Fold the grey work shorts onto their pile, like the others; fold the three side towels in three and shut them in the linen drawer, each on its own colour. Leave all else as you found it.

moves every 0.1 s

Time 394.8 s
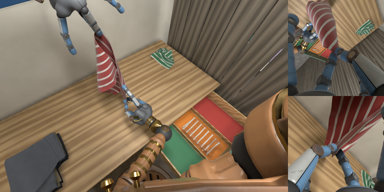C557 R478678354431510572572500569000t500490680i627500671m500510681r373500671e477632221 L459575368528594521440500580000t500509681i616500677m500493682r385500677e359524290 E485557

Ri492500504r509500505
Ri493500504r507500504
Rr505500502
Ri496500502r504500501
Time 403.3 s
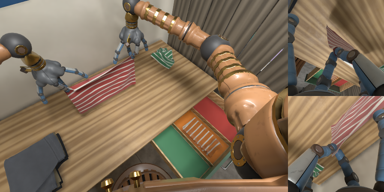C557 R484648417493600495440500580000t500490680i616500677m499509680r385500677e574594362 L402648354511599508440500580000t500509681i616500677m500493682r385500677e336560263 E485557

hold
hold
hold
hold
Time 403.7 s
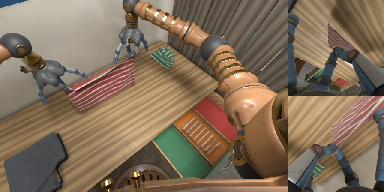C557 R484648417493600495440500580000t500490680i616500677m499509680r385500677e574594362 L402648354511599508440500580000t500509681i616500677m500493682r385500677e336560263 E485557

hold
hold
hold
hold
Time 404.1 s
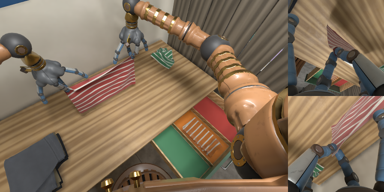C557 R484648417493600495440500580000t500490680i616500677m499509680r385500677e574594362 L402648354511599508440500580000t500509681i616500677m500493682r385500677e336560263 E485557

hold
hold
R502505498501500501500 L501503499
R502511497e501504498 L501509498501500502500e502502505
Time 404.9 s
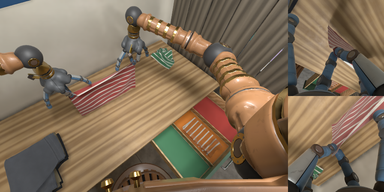C558 R486660414492600500439495579000t500490680i616500677m499509680r385500677e579600359 L404659352505599510440495580000t500509681i616500677m500493682r385500677e337563265 E485557

R513517486504500501500 L512517486502499504500
R513517484504500502500 L513515483502499504500
R513516484504500502500 L514515482502500505500
R513516484503500501500e518513489 L515516482501500505500
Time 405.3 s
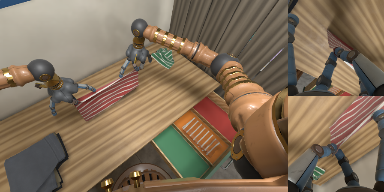C557 R491667408490599507439488579000t500490680i616500677m499509680r385500677e588608354 L409667345498599513440488579000t500509681i616500677m500493682r385500677e337566267 E485557

R513517484503500501500 L515516483501500504500e505508511
R512517485503500501500 L514516485501500503500e504509509
R512517484502500501500 L513517485501500503500e504513508
R513517483502500501500 L512518484502500503500e504515507
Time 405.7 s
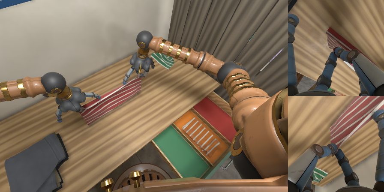C557 R496676401488599511440484578000t500490680i616500677m499509680r385500677e596614347 L414675339494599515440484579000t500509681i616500677m500493682r385500677e339571270 E485557

R513517483502500501500 L512518484502500503500e504515507
R512517484503500501500 L512517484502500503500
R510516484503501502500 L512517484
R510517484502501501500 L512518485501499502500
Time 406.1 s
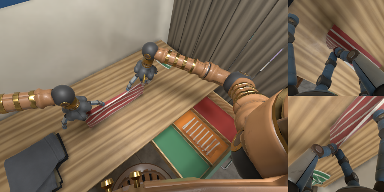C557 R500683395486598515441479578000t500490680i616500677m499509680r385500677e604621340 L419683332490598518441480578000t500509681i616500677m500493682r385500677e340578272 E485557

R511517484502500501500 L511517486502499503500
R512517484503500501500 L512517485502500503500
R512517484503500501500 L512517485502500503500
R511517484503500501500e513510482 L512517485502500503500
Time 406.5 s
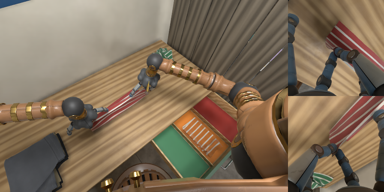C557 R505691388484597520441475577000t500490680i616500677m499509680r385500677e610628331 L424691326486597521441475577000t500509681i616500677m500493682r385500677e343586275 E485557

R512518484503500502500e514509480 L512517484502500503500
R513517484503500502500 L512517483502500503500
R513517484502500502500 L512518483503500503500
R511517484502500502500 L511518483503500503500
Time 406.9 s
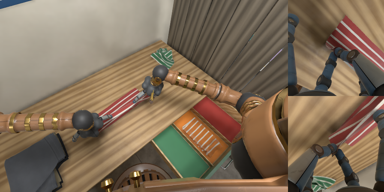C557 R510700382481595524442470576000t500490680i616500677m499509680r385500677e617633321 L429699319482595524442469576000t500509681i616500677m500493682r385500677e347596277 E485557

R511517484503500502500 L511517483503500502500
R511517484503500502500 L512516484503500502500
R512517483503500503500 L512516484503500503500
R513517483503500503500 L511515483503500503500
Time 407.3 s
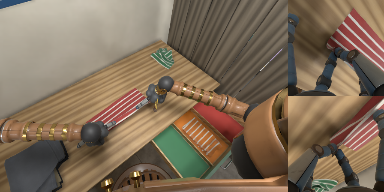C557 R515708375477593528443464574000t500490680i616500677m499509680r385500677e623637309 L434707312478593529444464574000t500509681i616500677m500493682r385500677e352605279 E485557

R514516483503500502500 L512514483503500502500
R513515483503500502500 L513514483504500502500
R511515484503500502500 L513515482504500503500
R511515484503500502500 L513515480503500503500
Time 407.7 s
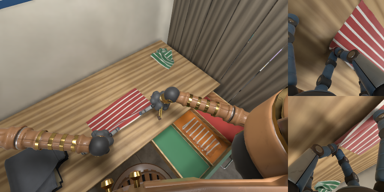C557 R521715368475591533445458572000t500490680i616500677m499509680r385500677e629639297 L439713305475591534445458572000t500509681i616500677m500493682r385500677e358615280 E485557

R512514482503500503500 L513514481503500503500
R513513482503500503500 L512513482503500502500e515523498
R512511485502500502500 L510510485502500502500e511520495
R509508489501500501500 L507508490502500502500e509516494
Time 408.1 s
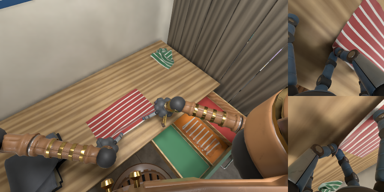C557 R526720362471589537446453570000t500490680i616500677m499509680r385500677e634639286 L444718299472589537447453571000t500509681i616500677m500493683r385500677e364625280 E485557

R504504495 L504505494e505509496
hold
R500499499500500500500
R500499499
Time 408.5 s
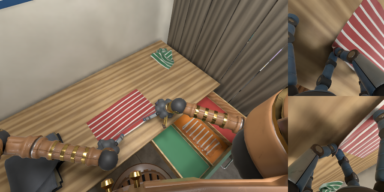C557 R527721361471588537446453570000t500490680i616500677m499509680r385500677e635638284 L445720298472588538447453570000t500509681i616500677m500493683r385500677e366628279 E485557

hold
hold
Le497503493
R499498499 L499500499e495506487
R499498499501500500500 Le497504491
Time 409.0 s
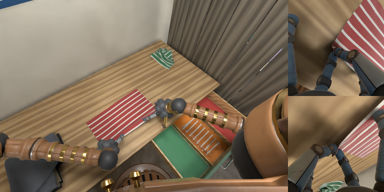C557 R526721361471588537446453570000t500490680i616500677m499509680r385500677e635638285 L445719298472588538447453570000t500509681i616500677m500493683r385500677e365629276 E485557

hold
hold
hold
R501498497 L501499496499500499500
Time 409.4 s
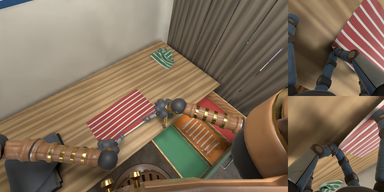C557 R526721361471588537446453570000t500490680i616500677m499509680r385500677e635638284 L445720298472588538447453571000t500509681i616500677m500493683r385500677e365630275 E485557

R502497495 L503499493498500498500e496502493
R503497494 L504499490496500497500
R505498493 L506499488495500496500
R505499493 L508500489495500496500
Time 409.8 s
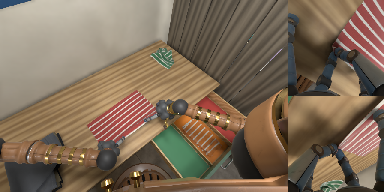C557 R528720359471588537446453570000t500490680i616500677m499509680r385500677e637637283 L447719294476592532445460573000t500509681i616500677m500493682r385500677e364630273 E485557

R504499494 L510501490496500497500
R503500496 L508501492496500497500
R502500497499500499500 L506500493
R501500498 L503500496499499499500
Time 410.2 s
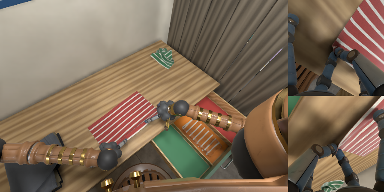C557 R529720357472589537446454570000t500490680i616500677m499509680r385500677e638636281 L451720290480594528443466575000t500509681i616500677m500493682r385500677e364631272 E485557

hold
hold
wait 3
R500498499m501485491r499500500 L499499499t500487493r499500500
R500497499t500504496i509500496m501493494r491500495 L498498499t500495495i509500495m500509495r491500496
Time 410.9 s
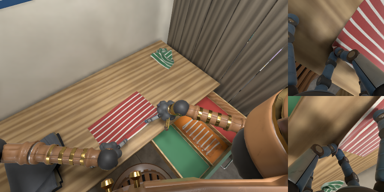C557 R529720357472589537446454570000t500490680i616500677m499509680r384500677e638636282 L451720291480594527443466575000t500509681i616500677m500493682r384500677e364631272 E485557

R500497499t500493498i521500489m501506497r483500491 Lt500511500i522500487m500490500r483500491
R501497499t500485500i528500482m501514499r478500487 L499498498t500512497i522500486m500486497r478500486
Rt500484500m501516500r480500487 Lt500515499i516500489m500480497r479500485
Rt500491500i508500493m500511501r486500489 Lt500508499i512500491m500486498r485500489
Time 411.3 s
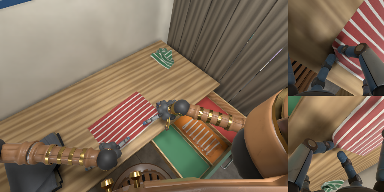C557 R530719357472589537446454570023t500477679i642500661m500520678r361500664e639636282 L450719290480594527443466575019t500521679i638500664m500482679r362500664e364631272 E485557

Rt500498500i504500496m500505501
Rr496500496 Lm500498500
Ri503500497r496500496
Rr496500496
R499498499t500497500m500503500 L500498499t500503500m500497500
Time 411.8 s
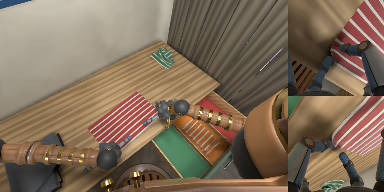C557 R530719357472589537446454570030t500475679i641500662m500525679r357500660e639636282 L450719290480594527443466575030t500525679i646500658m500475679r355500659e364631272 E485557

R500490496t500493500i503500497m500507500 L503490497t500507500m500493500
R500480494500499499500 L505482497499499499500
R498475494498494495500i503500497 L502474502498494496500e492497491
R495475495495490491500i506500494 L496469509496490493500e485494482
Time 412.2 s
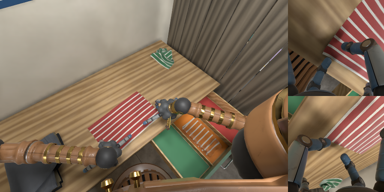C557 R529712356473590535442456569043t500469679i639500663m500531679r357500660e640633285 L452712290481595525439469573043t500532679i646500658m500469679r355500659e362630271 E485557

R493478497494488489500 L491471514495488492500e482491480
R491480497494488489500r495500496 L489475516495488492500e484492480
R490484496495487490500 L488480518496487493500e488495481
R490487494496486492500r498500498 L489485518496486494500e492499482
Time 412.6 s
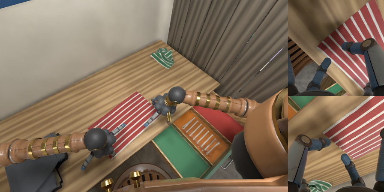C557 R527704353483596523424472559044t500468679i640500663m500532679r354500658e637625305 L448700297489598515423482561044t500532679i646500658m500468679r355500659e356627261 E485557

R489490490497485493500 L489489519497485495500
R488492487498484494500 L488492520498484496500
R486494486498484495500 L488492522498484496500
R484495485498484495500 L488492524497484496500
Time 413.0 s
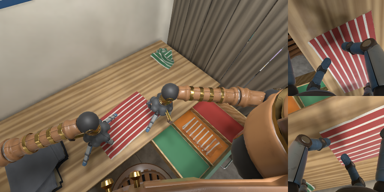C557 R521700348487598515410482539044t500468679i640500663m500532679r354500658e632619318 L443696307494599508409491541044t500532679i646500658m500468679r355500659e354629255 E485557

R483495482498484495500 L489493525497483497500
R482494480498484495500e477490531 L490494526498484497500
R480495479498484494500e473492531 L492496526498484496500
R478497478498484495500e469497528 L492497526498484497500
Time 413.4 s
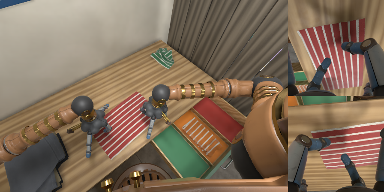C557 R513698340492599510402491516044t500468679i640500663m500532679r354500658e622616331 L439694318498600501401498517044t500532679i646500658m500468679r355500659e357633254 E485557

R477499477498484496500 L493499526499484498500
R476500478498484497500 L493500526500484499500e505501512
R475501478498483497500 L495502526501483500500e501493517
R474502477498483498500 L496504526501483500500e505498516
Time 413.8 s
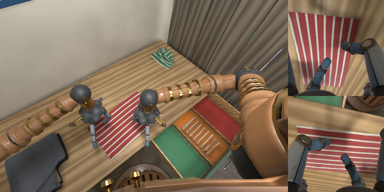C557 R503699330496600506401497490044t500468679i640500663m500532679r354500658e608615341 L436694330500600499400500491044t500532679i646500658m500468679r355500659e360633260 E485557

R472503476498484498500 L498507526501484500500
R470504474498484498500 L501509526501484500500
R470505472498483498500 L504511527501483500500
R472505471499484498500 L504511527501484500500
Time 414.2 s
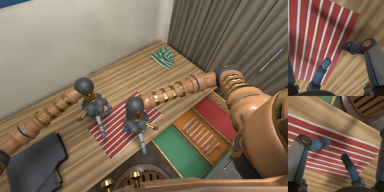C557 R490701319499600502407500464044t500468679i640500663m500532679r354500658e589618348 L436698343501600499406500465044t500532679i646500658m500468679r355500659e367637266 E485557

R477504476499487499500 L504510522501487501500
R483503483499491500500 L504507515501491501500
R491501491499495500500 L503503506502496500500
hold
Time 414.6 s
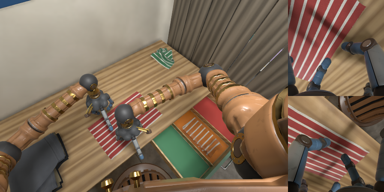C557 R482702311500600501413501451044t500468679i640500663m500532679r354500658e577620350 L437702350500600499412500452044t500532679i646500658m500468679r355500659e372639269 E485557

L501499499501500500500
hold
hold
hold
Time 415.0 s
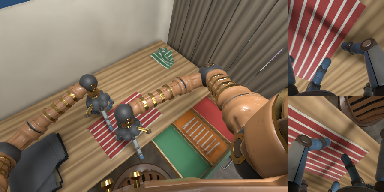C557 R482702311500600500413500451044t500468679i640500663m500532679r354500658e577620351 L437702350500600500412500452044t500532679i646500658m500468679r355500659e372639269 E485557

R501500500
L501500499
hold
L501499500
hold
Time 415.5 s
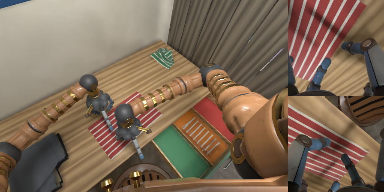C557 R482702311500600500413500451044t500468679i640500663m500532679r354500658e577620351 L437702350500600500412500452044t500532679i646500658m500468679r355500659e372640270 E485557

hold
R497506499 L501506499
R494513498 L500514500
R492520496i506500495 L500522500
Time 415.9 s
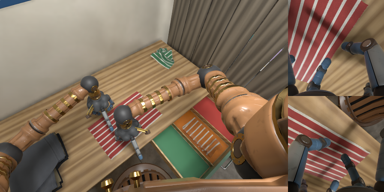C557 R480706311500600500413500451044t500468679i640500662m500532679r354500658e576621350 L437706351500600500412500452044t500532679i646500658m500468679r355500659e373640269 E485557

R492526495 L500527500
R494529495 L500530499500499501500
R496529497 L500530498e506506498
R498524499 L501525498e504504498
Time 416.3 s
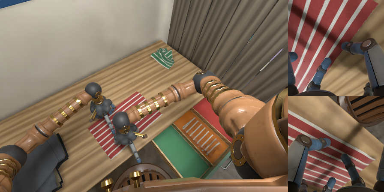C557 R477719310501600500413501451044t500468679i646500658m500532679r354500658e572627347 L437720350500600499413499451044t500532679i646500658m500468679r355500659e375644267 E485557

R500517499 L500517500
R501508499 L500508500501500500500
hold
hold
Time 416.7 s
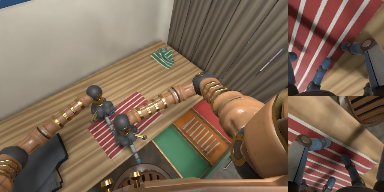C557 R477723310500600500413500451044t500468679i646500658m500532679r354500658e572629346 L437723351500600500413500451044t500532679i646500658m500468679r355500659e376645267 E485557

R500500500
hold
hold
R501500499
R501501499 L501501499
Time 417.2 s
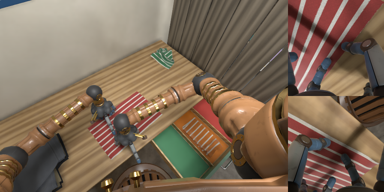C557 R477723310500600500413500451044t500468679i646500658m500532679r354500658e572629346 L437723351500600500413500451044t500532679i646500658m500468679r355500659e376645267 E485557

R501502499 L501502499
hold
R501501499 L500501499
R501502499 L500502499
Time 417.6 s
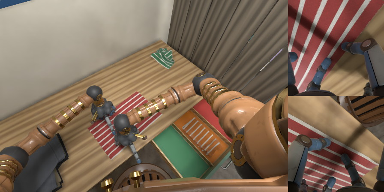C557 R477724310500600500413500451044t500468679i646500658m500532679r354500658e572629345 L437724351500600500413500451044t500532679i646500658m500468679r355500659e376645267 E485557

hold
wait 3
R500501499
L501501500m499500501
R501502499
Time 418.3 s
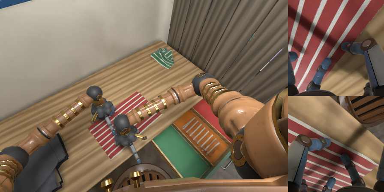C557 R477724310500600500413500451043t500469679i646500658m500532679r354500658e571630345 L437725351500600500413500451043t500532678i646500658m500469678r355500659e377645267 E485557

Lt500500501
L500502499
Rt500499500
Lm499498501
Lt500501500
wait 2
Rt500504500m500496500 Lt500496500m500505500
L501501499
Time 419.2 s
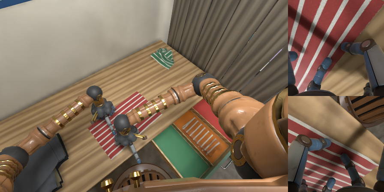C557 R477725310500600500413500451039t500471678i646500658m500530678r354500658e571630345 L437725351500600500413500451038t500529679i646500658m500471679r355500659e376645267 E485557

Rm500496500 Lt500496500m500505500
Rt500503501m500496501 Lt500496500m500505500
Rt500503501m500496501 Lt500496500m500504500
Rt500504501m500496501 Lt500496500m500504500
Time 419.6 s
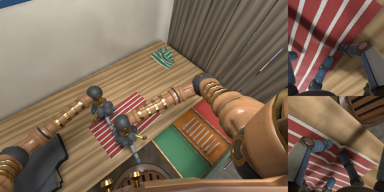C557 R477725310500600500413500451030t500475679i646500658m500525679r354500658e571630345 L437725351500600500413500451027t500524678i646500658m500477679r355500659e377645267 E485557

Rt500505500m500495500 Lt500496500m500504500
Rt500505500m500495500 L500502499t500496500m500504500
R501501500t500505500m500495500 Lt500496500m500504500
Rt500504500m500495500 L501501499t500496500m500504500
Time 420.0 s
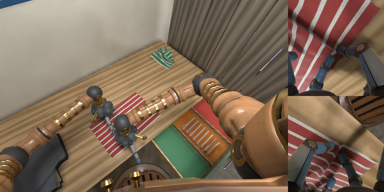C557 R477725310500600500413500451017t500482679i646500658m500519679r354500658e571630345 L437725351500600500413500451018t500519678i646500658m500481679r355500659e376645267 E485557

R500502499t500504500m500495500 Lt500496501m500504501
Rt500504500m500495500 Lt500496500m500504500
R501501499t500504500m500496500 Lt500496500m500504500
Rt500504500m500496500 Lt500496500m500505500
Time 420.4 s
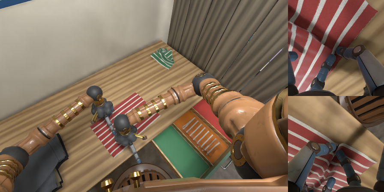C557 R477725310500600500413500451006t500487678i646500658m500513679r354500658e571630345 L437725351500600500413500451007t500513678i646500658m500487678r355500659e377645267 E485557

Rt500504500m500495500 Lt500496501
Rt500504500 Lt500496500m500504500
R501502499t500504500m500495500 L500502499t500495500m500505500
Rt500501499m500498499 Lt500495500m500505500
